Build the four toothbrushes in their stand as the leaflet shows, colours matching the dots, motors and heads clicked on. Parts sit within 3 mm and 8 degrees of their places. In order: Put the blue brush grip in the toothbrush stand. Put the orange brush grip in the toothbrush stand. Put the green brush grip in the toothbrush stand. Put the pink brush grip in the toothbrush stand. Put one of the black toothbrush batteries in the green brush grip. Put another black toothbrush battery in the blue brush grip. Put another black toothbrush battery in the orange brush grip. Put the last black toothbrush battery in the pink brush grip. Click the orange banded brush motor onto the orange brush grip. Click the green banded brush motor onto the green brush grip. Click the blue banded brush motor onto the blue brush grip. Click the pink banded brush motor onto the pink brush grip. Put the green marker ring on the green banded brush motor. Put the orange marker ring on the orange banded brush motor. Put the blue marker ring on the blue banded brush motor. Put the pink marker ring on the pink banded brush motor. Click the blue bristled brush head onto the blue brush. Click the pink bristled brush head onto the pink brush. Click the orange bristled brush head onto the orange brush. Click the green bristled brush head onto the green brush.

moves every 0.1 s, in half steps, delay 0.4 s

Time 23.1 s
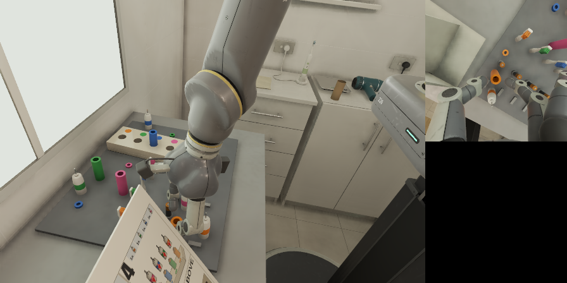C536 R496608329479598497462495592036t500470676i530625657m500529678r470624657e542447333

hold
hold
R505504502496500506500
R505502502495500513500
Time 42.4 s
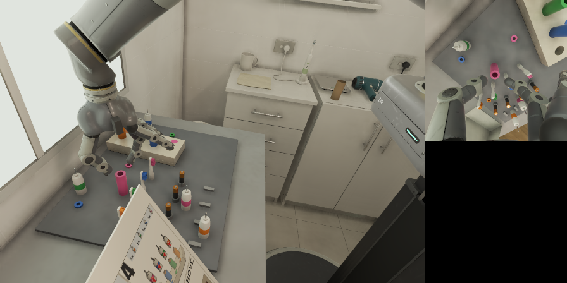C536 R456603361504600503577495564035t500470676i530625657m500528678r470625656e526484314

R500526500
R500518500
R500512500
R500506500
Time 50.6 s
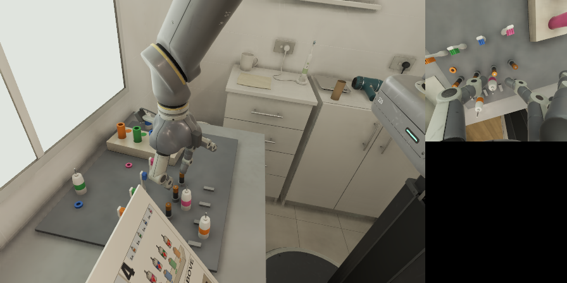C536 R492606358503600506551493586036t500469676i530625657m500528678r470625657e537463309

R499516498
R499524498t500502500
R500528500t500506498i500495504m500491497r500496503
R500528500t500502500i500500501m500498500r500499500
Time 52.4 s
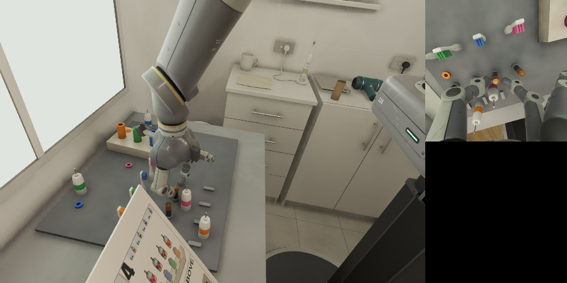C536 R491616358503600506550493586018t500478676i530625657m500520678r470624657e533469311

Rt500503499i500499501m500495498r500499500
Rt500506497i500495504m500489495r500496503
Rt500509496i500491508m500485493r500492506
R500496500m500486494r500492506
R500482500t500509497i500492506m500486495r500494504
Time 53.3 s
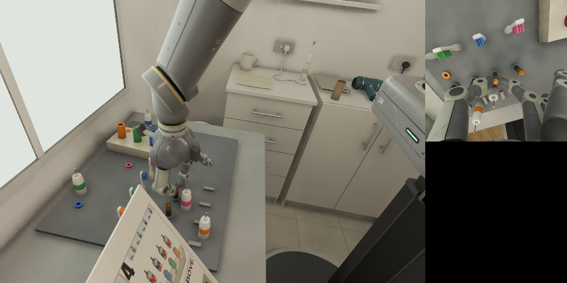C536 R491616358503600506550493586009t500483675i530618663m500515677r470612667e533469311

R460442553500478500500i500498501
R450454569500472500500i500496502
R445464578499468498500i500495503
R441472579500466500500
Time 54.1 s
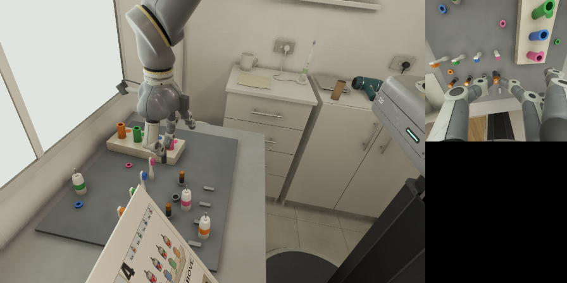C536 R481594373502600507530493595009t500483675i530604672m500515678r470608670e535459320

R443492578500466500500
R449496571500468500500
R456500562499474503500i500498501r500495503
R470504540499482503500r500493504
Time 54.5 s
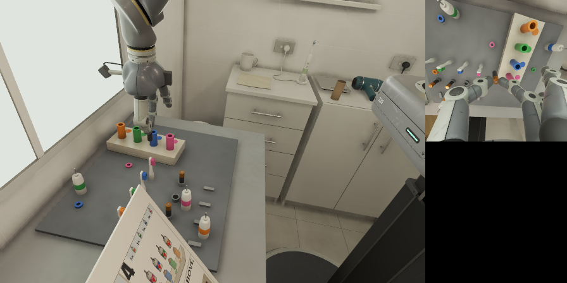C536 R468590391501600507503493600009t500483675i530599675m500515678r470608670e530464335

R482508523501490502500
R493512508
R498510501r500497501
R500506500
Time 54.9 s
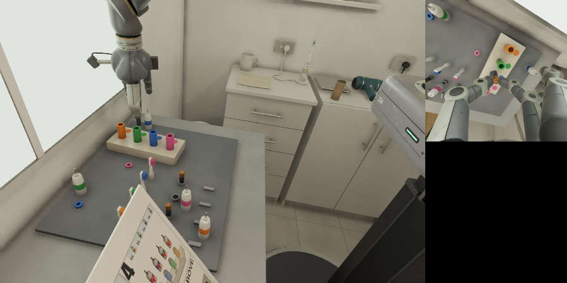C536 R457589406499600507479493598009t500483675i530598675m500515678r470607671e526472350

hold
Rr500497501
hold
hold
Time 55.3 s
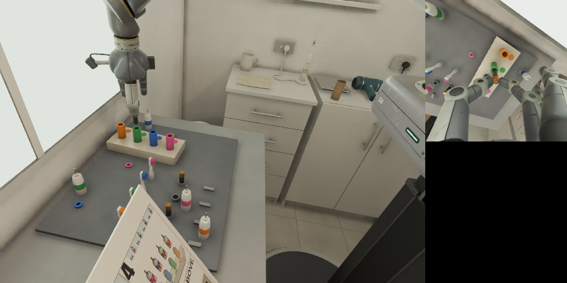C536 R454592410499600507475493597009t500483675i530597676m500515678r470599675e525475353

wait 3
R502504499
R504510498
R502514499
R500514500
R501512502
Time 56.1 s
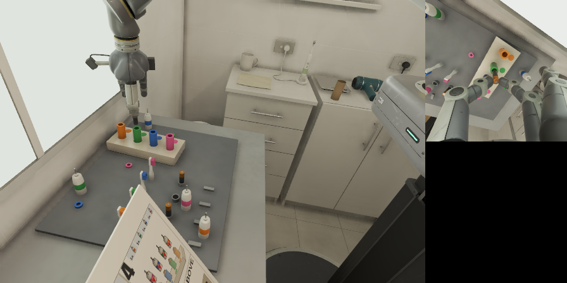C536 R454592410498600507475493597009t500483675i530597676m500515678r470596676e525475353

R501508502
R500506500
R499506498
R500506500
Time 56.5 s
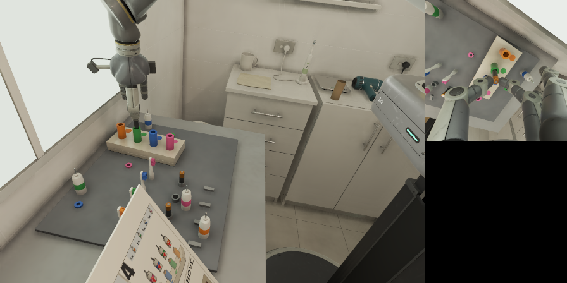C536 R454594409498600507475493597009t500483675i530597676m500515678r470596676e525477353

R500504500
hold
hold
R502508499
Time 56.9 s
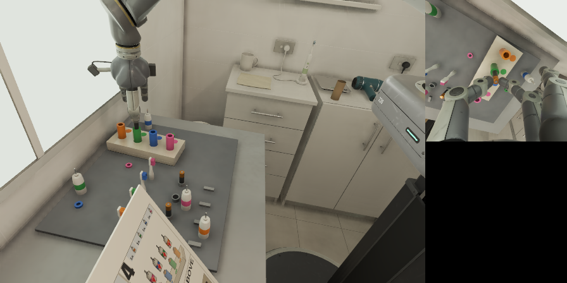C536 R454596409498600507475493597009t500483675i530597676m500515678r470596676e524478354

R502518499
R500526500
R498526501
R500522500
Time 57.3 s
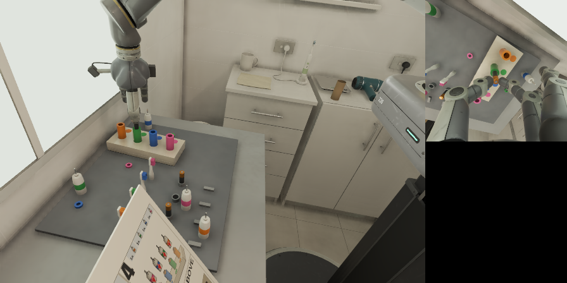C536 R454597409498600507475493597009t500483675i530597676m500515678r470596676e524478354

R500516500
R500510500
R500506500
hold
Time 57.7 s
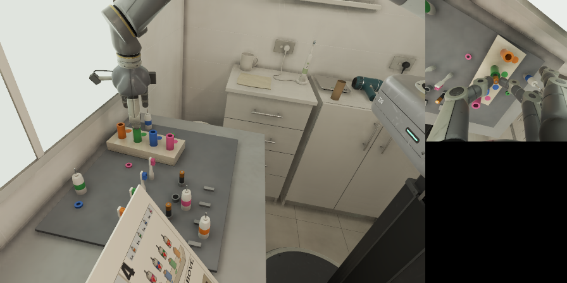C536 R455602410499600507475493597009t500483675i530597676m500515678r470596676e523481354

hold
hold
Rt500504498m500493497
Rt500499500m500499500
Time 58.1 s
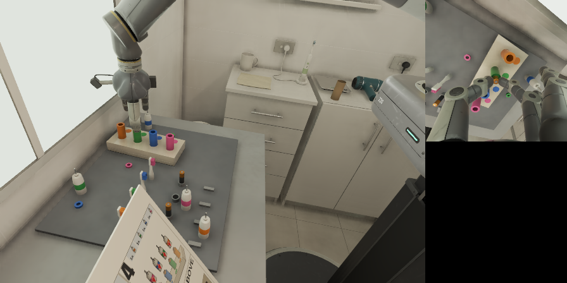C536 R454604409498600507475493597009t500483675i530597676m500515678r470596676e523483355

Rt500498500m500501500
Rt500497500m500503500
Rt500497500m500504500
Rt500494500i500508496m500507500r500508496
Ri500516491r500518490
Ri500521487r500520488
Ri500517488r500518488
Ri500511491r500513490
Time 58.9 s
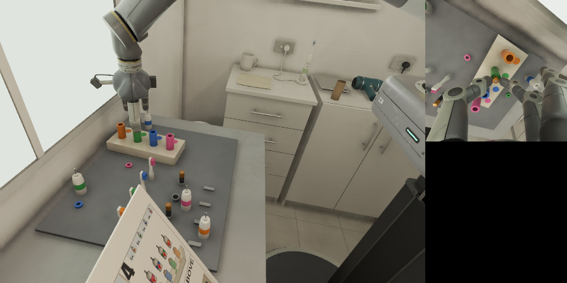C536 R454604409498600507475493597016t500479676i530597676m500518678r470596676e523483355

R502492499500498500500i500508493r500509493
R503476497i500505496
R510466482500492500500i500505496r500503498
R521468460500480500500i500504496
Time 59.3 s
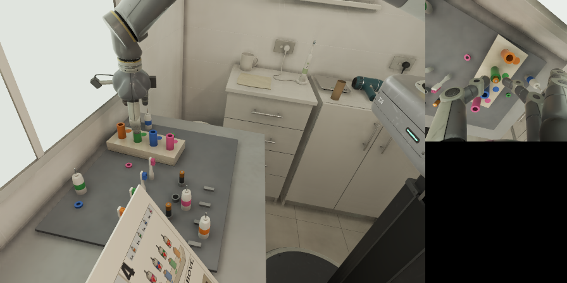C536 R454604409498600507475493597025t500475676i530618663m500523678r470617663e523483355

R531476442500472500500
R536486433500468500500i500502498r500501499e521446460
R540496427499464498500
R541500426499464498500i500503497r500502498
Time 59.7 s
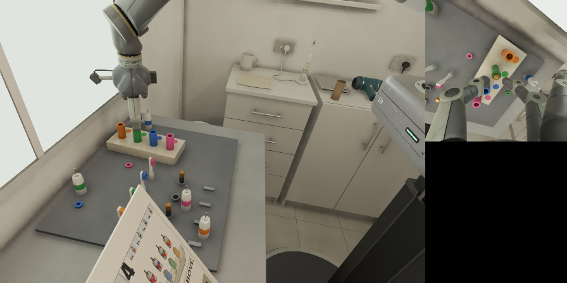C536 R455600408498600507472493596025t500475676i530623659m500523678r470624657e524478353

R540504427499464498500i500504496
R540506427499464498500i500504496
R540510427499464498500
R539510425500464500500r500503497
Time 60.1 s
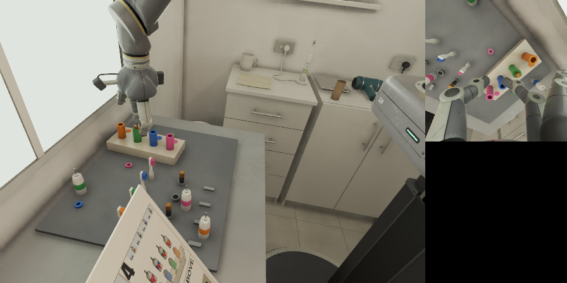C536 R464597392496600506447493584025t500475676i530622660m500523678r470623659e530463344

R540510427500464500500
R540512427499464498500
R539514425499464498500
R539516425500464500500
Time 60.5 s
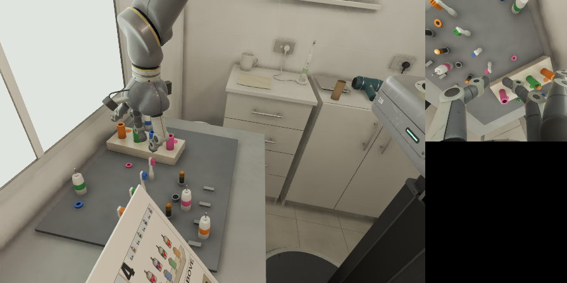C536 R471598377495600505428493569025t500475676i530621660m500523678r470623659e534457340

R540516429500466500500
R538514433499468498500
R530512445499474498500
R522512461500480500500
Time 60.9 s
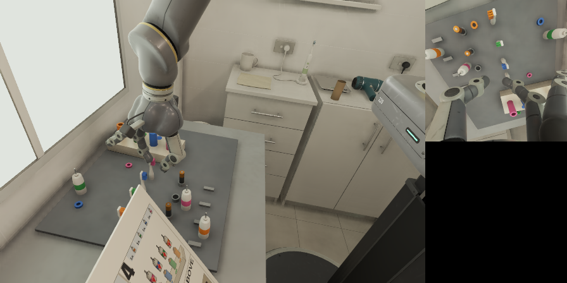C536 R481601359493600503410493543025t500475676i530621660m500523678r470622659e539451335

R512512477500488500500
R505512491
R502508499
R500504500
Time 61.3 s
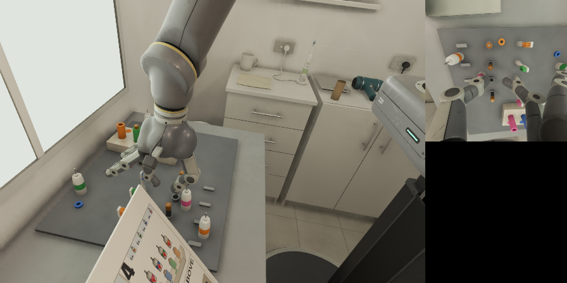C536 R488604346493600502403493523025t500475676i530621660m500523678r470622659e540449333

R500500500
hold
hold
R498508501
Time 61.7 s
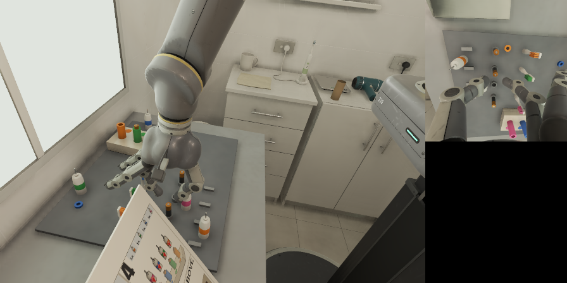C536 R489606343493600502402493518025t500475676i530621660m500523678r470622659e540450332

R499518503
R499524503
R498528501
R500528500
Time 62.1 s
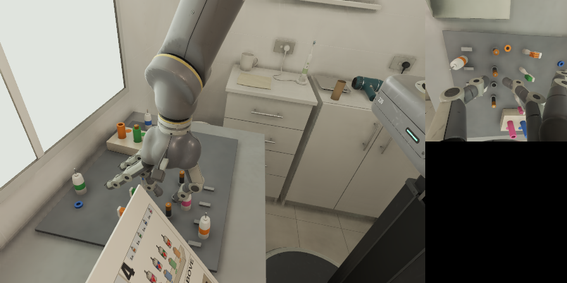C536 R489607343493600501402493518025t500475676i530621660m500523678r470622659e539451332

R500524500
R501518502
R499512503
R500506500
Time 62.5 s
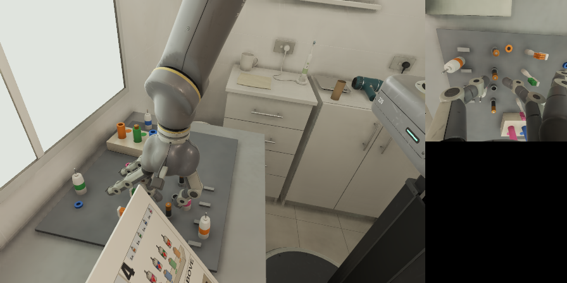C536 R489613343493600501402493518025t500475676i530621660m500523678r470622659e536455333

hold
hold
hold
Rt500504500i500503497m500495500r500502498
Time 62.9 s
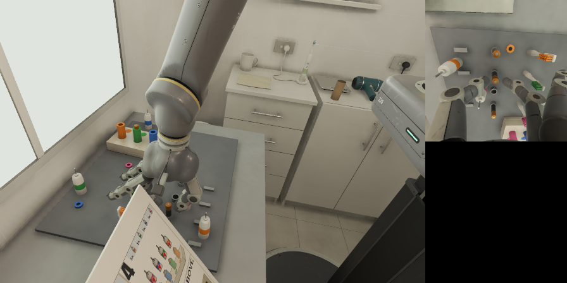C536 R489616344493600501402493518025t500475676i530621660m500523678r470622659e534457334

Rt500505500
Rm500495500
Rt500505500i500504496m500495500r500503497
Rt500505500m500495500
Rt500505500m500495500
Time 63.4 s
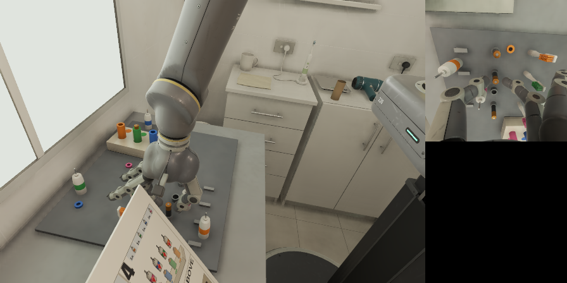C536 R489616344493600501402493518020t500477676i530621661m500520678r470622660e534457334

Rt500502500m500494500
Rt500502499i500504496m500494498r500503497
Rt500506497i500501499m500489495r500499500
Rt500510496i500496503m500485493r500496504
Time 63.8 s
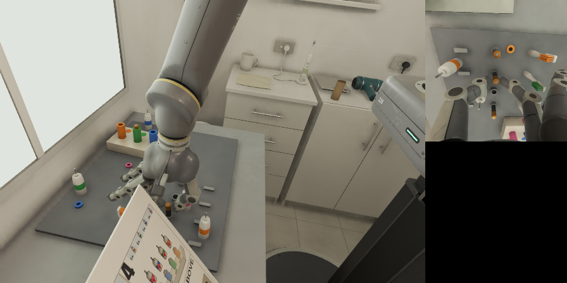C536 R489616344493600501402493518011t500481676i530620661m500516679r470621660e534457334

R500496500i500494505m500486494r500493505
R500480500t500510496i500493505m500486494r500494504
R501464502i500496503r500493505
R499454507500498500500i500497502r500492505
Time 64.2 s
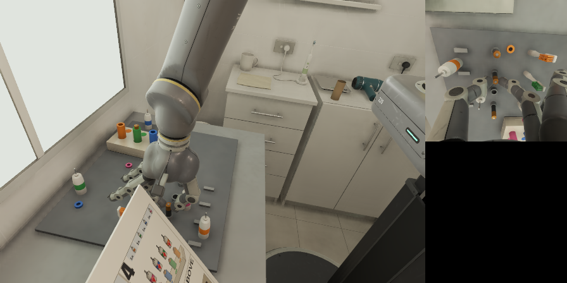C536 R489616344493600501402493518009t500481676i530619662m500514678r470618663e534457334

R495452518500494500500i500496503r500492505
R484454542500484500500i500498502
R475456566499474498500i500498501r500494503
R470462584499468498500
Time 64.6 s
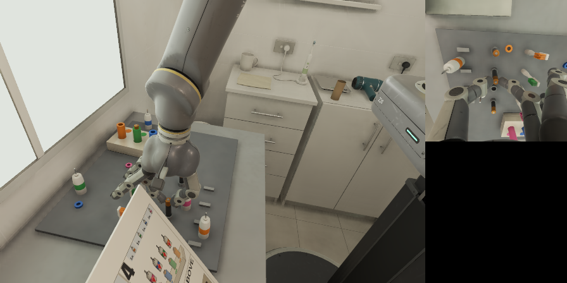C536 R489611344493600501402493518008t500482675i530611668m500514678r470611668e536454333

R468466594500466500500r500495502
R469470595500464500500r500495502
R467472596500464500500r500495502
R467476596500466500500e501514561
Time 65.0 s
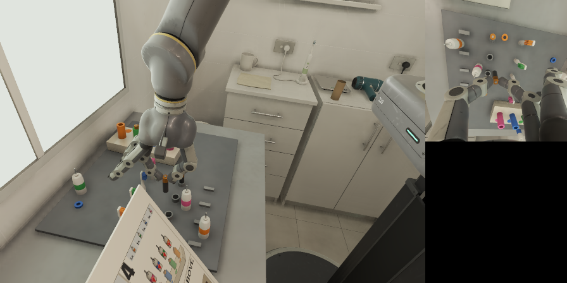C536 R485601355493600500400493503008t500482675i530606671m500514678r470602673e540448340

R468480594500466500500e500518559
R468480594500466500500
R466482594500466500500
R470486588501468502500
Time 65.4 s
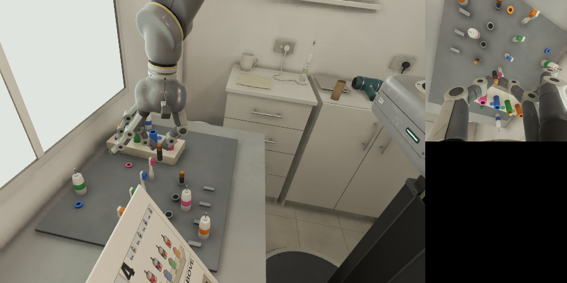C536 R477593378493600498404493473008t500482675i530602674m500514678r470596675e542449360

R474490573501472502500
R481500550501480502500
R489510529500490500500
R495512513500496500500
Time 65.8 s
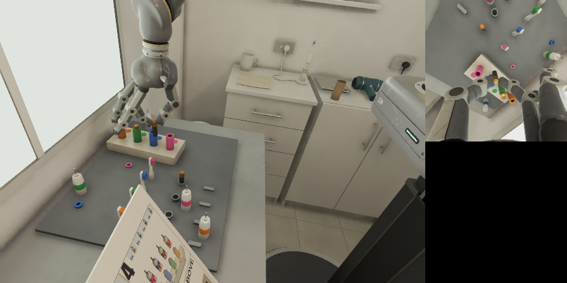C536 R470590399494600496414493449008t500482675i530602674m500514678r470596676e542454373

R499510503
hold
hold
hold
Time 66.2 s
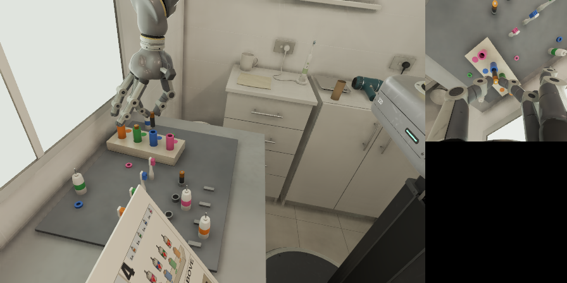C536 R467591406495600495420493440008t500482675i530602674m500514678r470596676e541458378

hold
R500500500
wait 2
R500504500
R500510500
R500514500
R500514500
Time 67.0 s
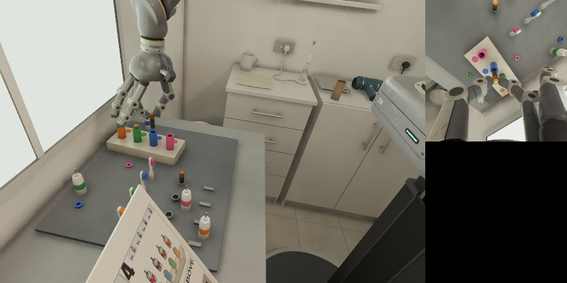C536 R467592406494600496420493440008t500482675i530602674m500514678r470596676e541459379

R500512500
R500510500
R500508500
R500506500
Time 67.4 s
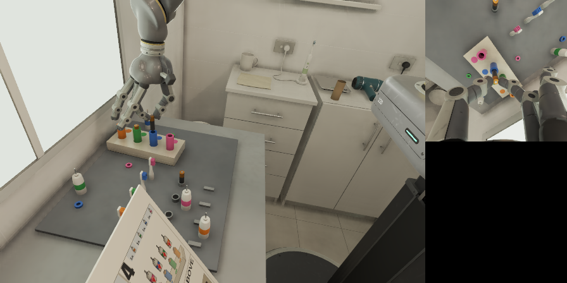C536 R467594406494600496420493440008t500482675i530602674m500514678r470596676e540461379

R500504500
hold
R500502500
hold
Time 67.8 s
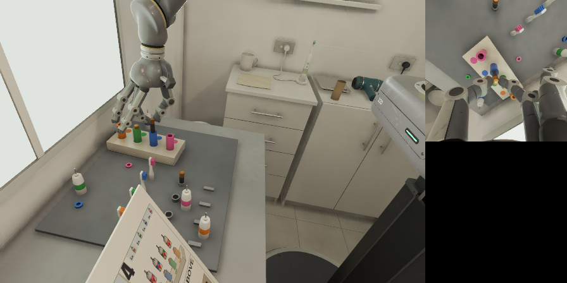C536 R467596406494600496420493440008t500482675i530602674m500514678r470596676e539462380

hold
hold
R500508500
R500518500
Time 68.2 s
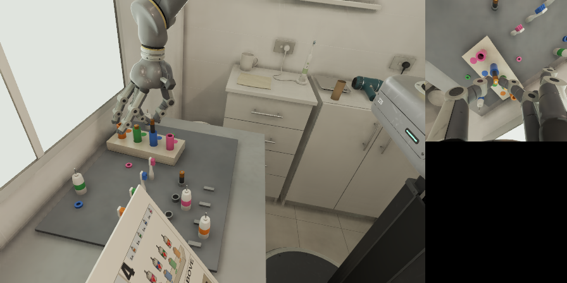C536 R467597406494600496420493440008t500482675i530602674m500514678r470596676e539462380

R500524500
R500526500
R500522500
R502518499
R500512500
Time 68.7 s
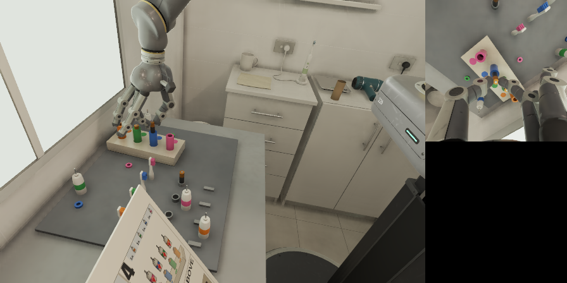C536 R467599406494600496420493440008t500482675i530602674m500514678r470596676e539464380

R500506500
hold
hold
Rt500507498i500504497m500489496
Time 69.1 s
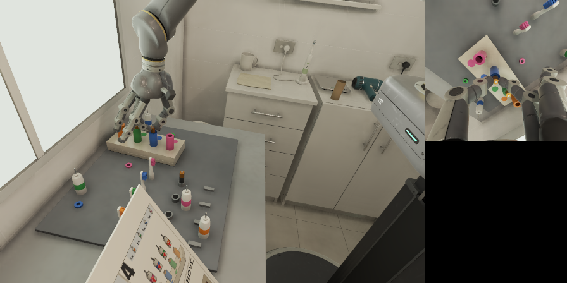C536 R467604406494600496420493440008t500482675i530602674m500514678r470596676e537467381

Rt500502499i500502499m500496498
Rt500499500i500501500m500501500
Rt500498500m500502500
Rt500497500m500503500
Rt500496500i500500501m500504500
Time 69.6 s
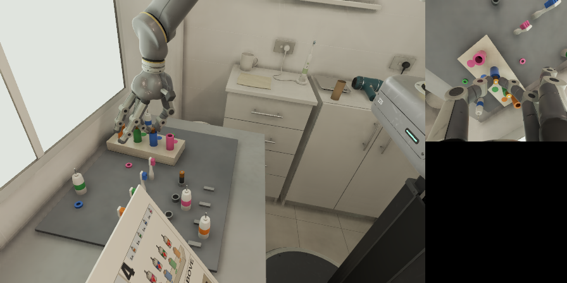C536 R467605406494600496420493440009t500482676i530601674m500514678r470596676e537467381

Rt500493500i500511493m500507500r500514493
Rt500495500i500511492r500520488
Rt500497500i500517488r500520488
Ri500512491r500516489
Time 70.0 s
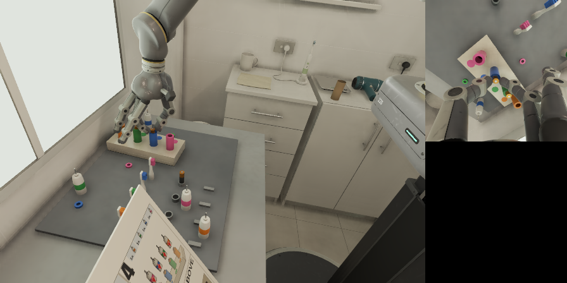C536 R467605406494600496420493440015t500479676i530603673m500518678r470596676e537467381

R502498499500498500500r500511492
R505488496r500507494
R508480490500494500500i500505495
R522480470500486500500i500505495
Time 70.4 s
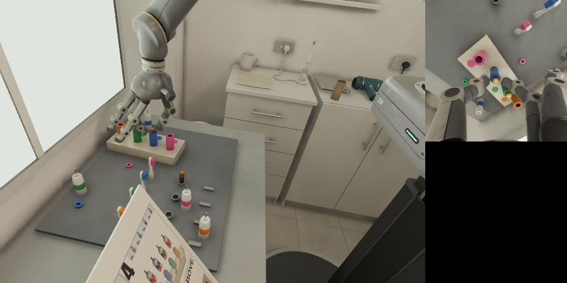C536 R467605406494600496420493440025t500474676i530615665m500523678r470617663e537467381

R538490452500478500500r500504496
R549494438502470499500
R557498428502466499500
R559502423500464500500
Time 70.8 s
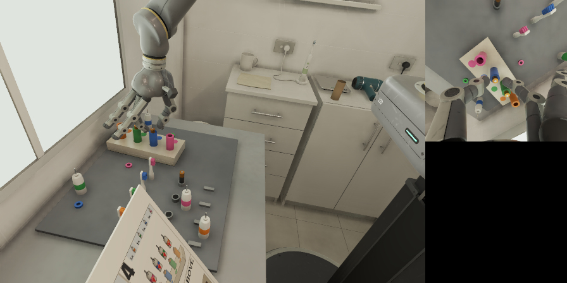C536 R470601403494600495424493436026t500474676i530620661m500523678r470621660e539463380

R560506424499464498500
R558510430499466498500
R552514435499468498500
R539516450499476498500
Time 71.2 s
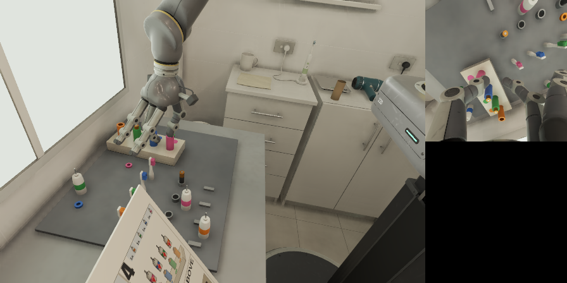C536 R480601390495600495439493421026t500474676i530620661m500523678r470622660e542456377

R525518469499486498500
R511516486
R503512497500498500500
R500506500
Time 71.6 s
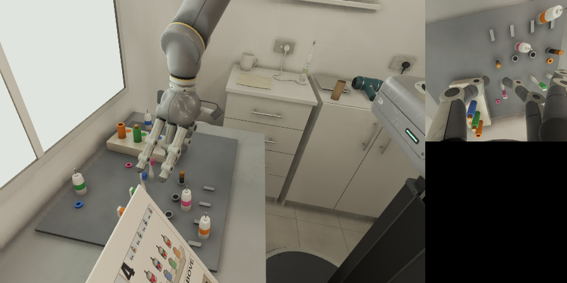C536 R492603375497600494461493408026t500474676i530620661m500523678r470622660e545450373

hold
hold
R500508500
R500518500
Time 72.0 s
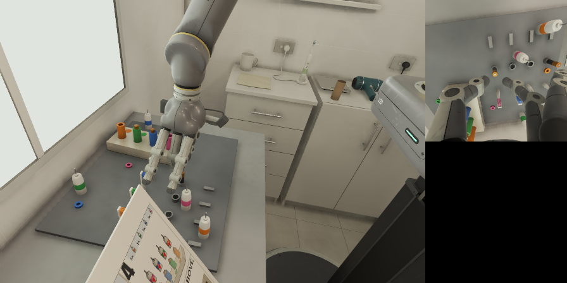C536 R494606372498600494465493406026t500474676i530620661m500523678r470622660e544451372

R500524500
R500528500
R500528500
R500524500
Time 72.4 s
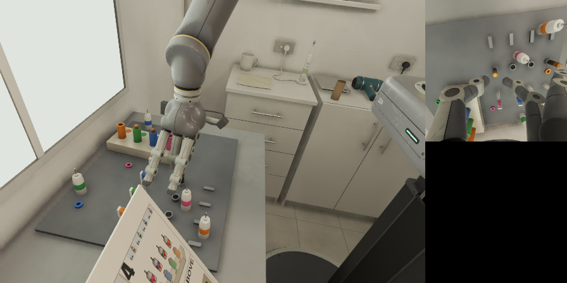C536 R494608372498600494465493406026t500474676i530620661m500523678r470622660e543452373

R500518500
R500512500
R500506500
R500502500
